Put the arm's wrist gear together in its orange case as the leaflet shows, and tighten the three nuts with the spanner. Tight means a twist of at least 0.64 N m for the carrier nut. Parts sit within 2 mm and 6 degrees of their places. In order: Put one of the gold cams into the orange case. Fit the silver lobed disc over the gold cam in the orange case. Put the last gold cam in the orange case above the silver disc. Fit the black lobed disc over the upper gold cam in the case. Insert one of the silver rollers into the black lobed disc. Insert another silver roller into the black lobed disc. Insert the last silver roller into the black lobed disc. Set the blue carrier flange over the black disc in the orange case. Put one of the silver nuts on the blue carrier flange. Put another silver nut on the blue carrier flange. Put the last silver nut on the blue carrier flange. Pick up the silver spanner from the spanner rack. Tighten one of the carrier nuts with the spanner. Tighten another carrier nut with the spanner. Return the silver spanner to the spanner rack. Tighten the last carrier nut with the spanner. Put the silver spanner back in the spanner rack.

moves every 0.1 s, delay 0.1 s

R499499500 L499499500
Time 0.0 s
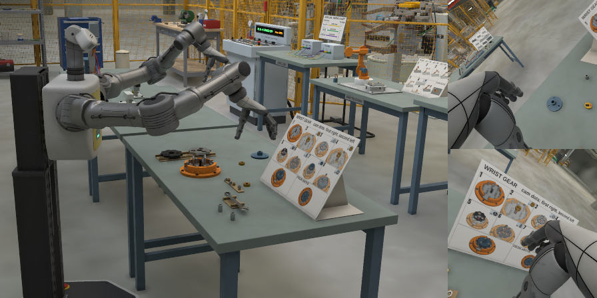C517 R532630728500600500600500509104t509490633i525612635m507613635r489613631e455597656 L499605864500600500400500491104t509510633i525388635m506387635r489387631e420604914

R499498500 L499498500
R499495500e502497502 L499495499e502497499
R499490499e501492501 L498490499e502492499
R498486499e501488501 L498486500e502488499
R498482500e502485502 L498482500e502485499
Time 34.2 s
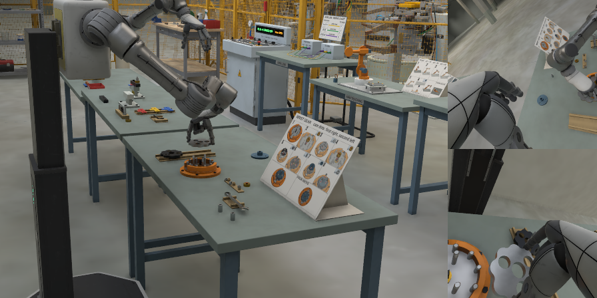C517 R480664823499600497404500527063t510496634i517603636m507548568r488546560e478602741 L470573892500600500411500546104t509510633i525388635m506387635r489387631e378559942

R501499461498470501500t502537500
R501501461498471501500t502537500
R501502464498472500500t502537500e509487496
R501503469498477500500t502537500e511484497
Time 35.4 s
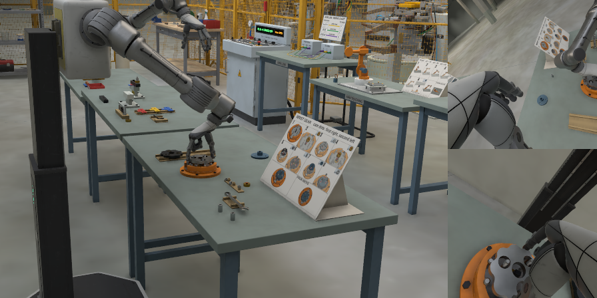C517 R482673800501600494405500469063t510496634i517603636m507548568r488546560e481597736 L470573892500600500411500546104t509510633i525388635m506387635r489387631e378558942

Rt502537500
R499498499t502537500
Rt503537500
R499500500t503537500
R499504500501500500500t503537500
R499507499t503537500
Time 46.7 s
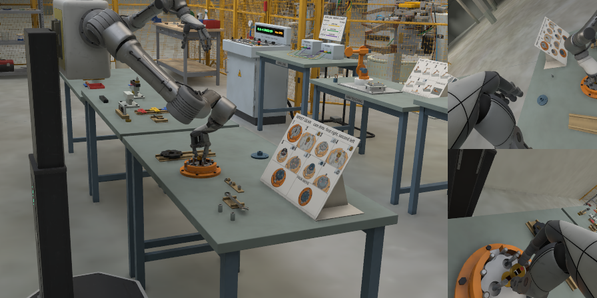C517 R481672801499600501420499560012t515530634i517568636m507548571r489545563e472601710 L470573891500600500411500546104t509510633i525388635m506387635r489387631e378559942

R499500500498501498500t500507498
R499502500t500507499
R499504499t500507499
R499503499t500507499
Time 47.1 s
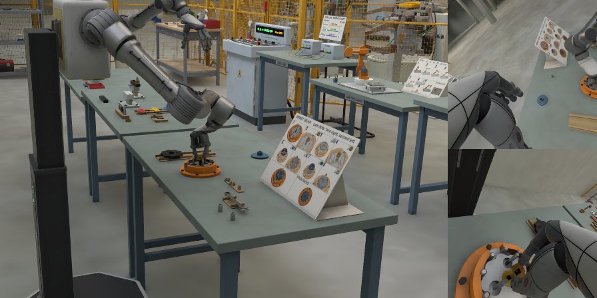C517 R481673802501600499421501561012t515530634i517568636m507548571r489545563e472601711 L470573891500600500411500546104t509510633i525388635m506387635r489387631e378559942

Rt500507498
Rt500507498
Rt500507498
R499500499t500507499
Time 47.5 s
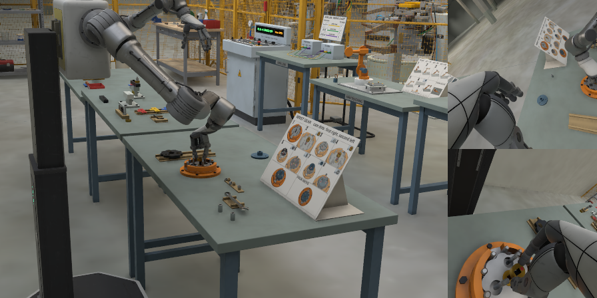C517 R481673802501600499421501561012t515530634i517568636m507548571r489545563e472601711 L470573891500600500411500546104t509510633i525388635m506387635r489387631e378559942

R499504499t500507499
R499507499t500507499
R499508499t500507498
R499507499t500508498
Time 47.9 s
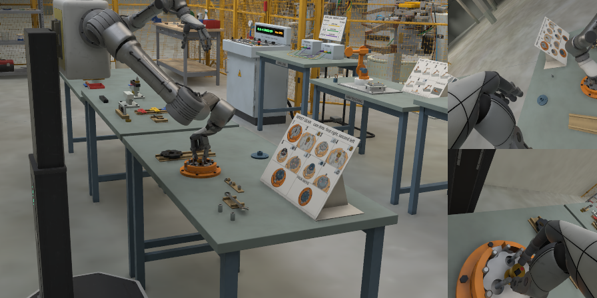C517 R481676802501600499421501561012t515530634i517568636m507548571r489545563e471602712 L470573891500600500411500546104t509510633i525388635m506387635r489387631e378559942

R499504499t500507498
Rt500507498
Rt500507498
Rt500507499
Rt500506499i501495499
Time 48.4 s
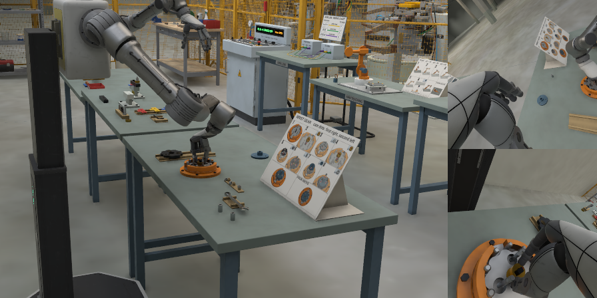C517 R481677802501600499421501561012t515530634i517568636m507548571r489545563e471603712 L470573891500600500411500546104t509510633i525388635m506387635r489387631e378559942

Rt500502500i500498500
Rt500500499i500501500
Rt500499500
Rt500499500i500501500
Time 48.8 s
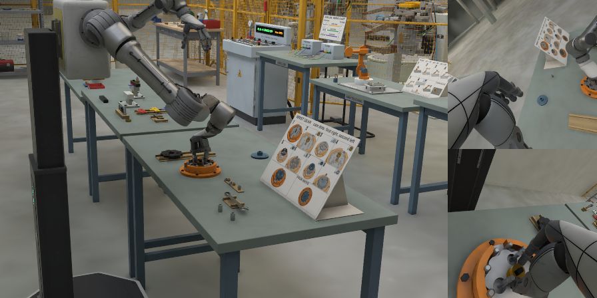C517 R481677801501600499421501561014t515528634i517569636m507548571r489545563e471603712 L470573891500600500411500546104t509510633i525388635m506387635r489387631e378559942

Rt500499500i500501500
Rt500497500i500503500
Ri500506500m500500502r500499503
Rt500499500m500499505r500499505
Rt500501500i499503499m500499505r500499506
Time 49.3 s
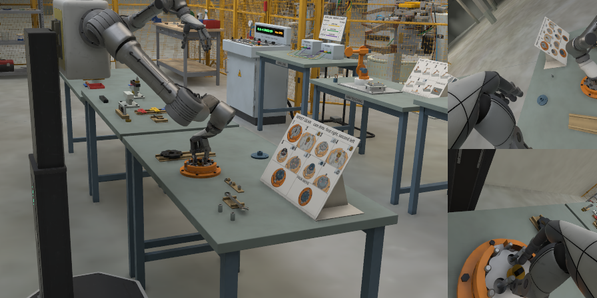C517 R481677801501600499421501561018t515526634i517573636m507548572r489545565e471603712 L470573891500600500411500546104t509510633i525388635m506387635r489387631e378559942

R499498500m500499505r500499505
R499489500
R500480499m499500502
R500475499m499500502
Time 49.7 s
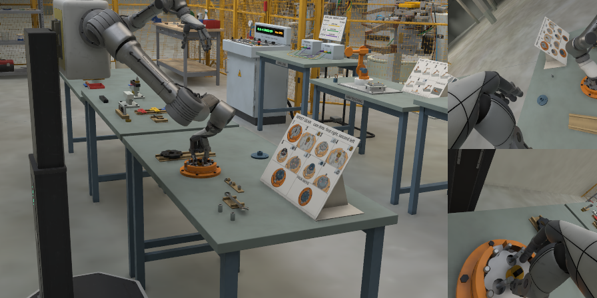C517 R481674802501600499421501561017t515527634i516575635m507547578r489543571e472601711 L470573891500600500411500546104t509510633i525388635m506387635r489387631e378559942

R499476499i500499500
R499484499
hold
hold
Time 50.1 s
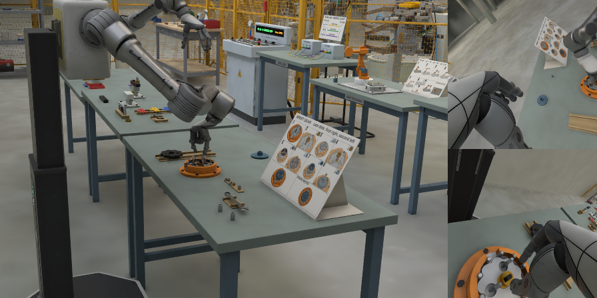C517 R481666801501600499421501561017t515527634i516575635m506546579r489543571e473599709 L470573891500600500411500546104t509510633i525388635m506387635r489387631e378559942

hold
hold
R498496501500502500500t500498500i500502500
R495493504500504500500t499494500i500506500
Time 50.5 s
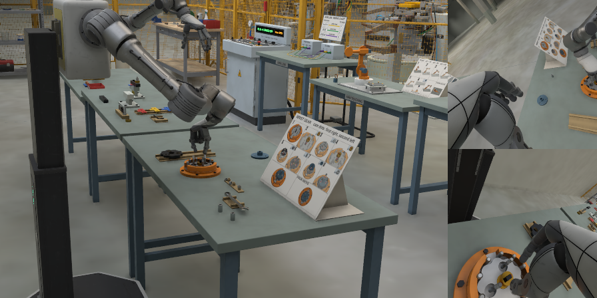C517 R481666802501600499421501562018t515527634i516575635m506546579r489543571e473599709 L470573891500600500411500546104t509510633i525388635m506387635r489387631e378559942

R491492510500508500500t499491500i500509500
R488493515500511500500t498489500i500510500
R486494518501512500500t498489500i500511500
R483495520501513500500t498489500i500511500
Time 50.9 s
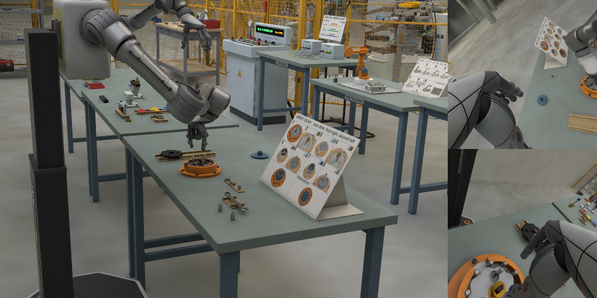C517 R477663808501600499431501572035t513515634i516587635m506547580r489543571e471601710 L470573891500600500411500546104t509510633i525388635m506387635r489387631e378559942

R482497521500514500500t498489499i500511500
R483498522500515500500t498489499i500511500
R483498522501514500500t498489500i500511500
R483499521501514500500t498489500i500511500
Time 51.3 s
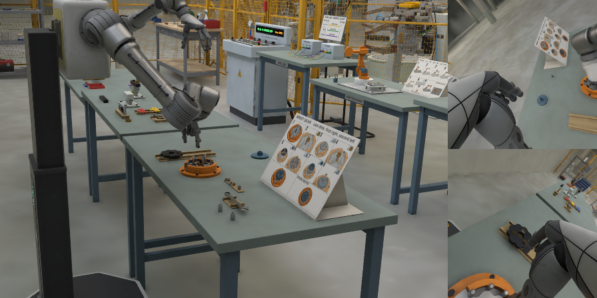C517 R469662819500600499450501587059t510500634i516603635m506547580r489543571e466608713 L470573891500600500411500546104t509510633i525388635m506387635r489387631e378559942

R483500521501514499500t498489500i500510499
R482501521501514499500t499492499i500507499
R482501521501514500500
R483501521501514500500
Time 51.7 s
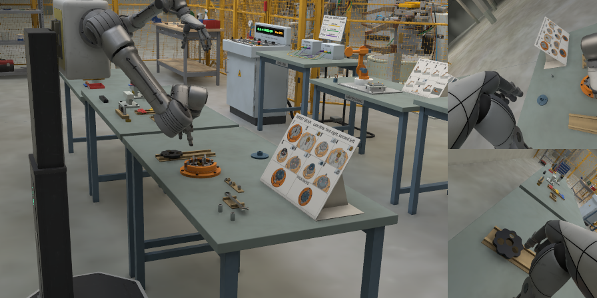C517 R462663827499600499467500595073t509490633i516612634m506547580r489543571e459617719 L470573891500600500411500546104t509510633i525388635m506387635r489387631e378559942

R483502521500514499500
R483504521500514499500
R483505521501514499500
R483506520501514499500
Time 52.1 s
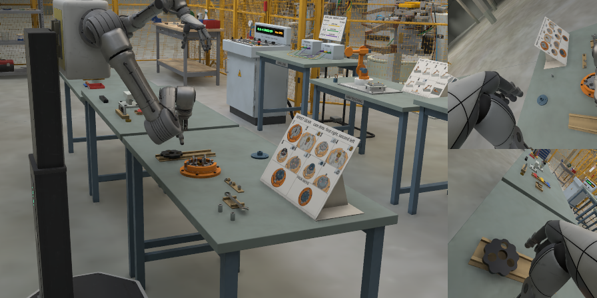C517 R456664837499600500488500599073t509490633i516612634m506547580r489543571e448625727 L470573892500600500411500546104t509510633i525388635m506387635r489387631e378559942

R484508519500514499500
R485510518500514499500
R488511514500511499500
R491512508500506499500
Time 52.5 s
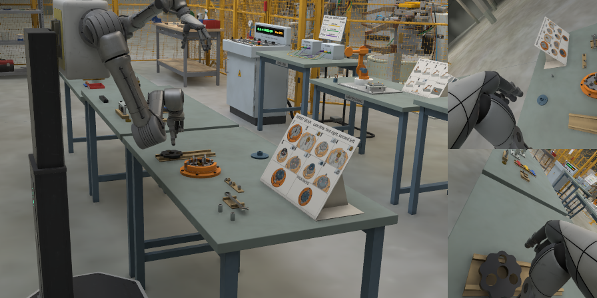C517 R450668845499600500508500600073t509490633i516612634m506547580r489543571e436632735 L470573892500600500411500546104t509510633i525388635m506387635r489387631e379559942

R495512503
R498509500501501500500
R499505499
hold
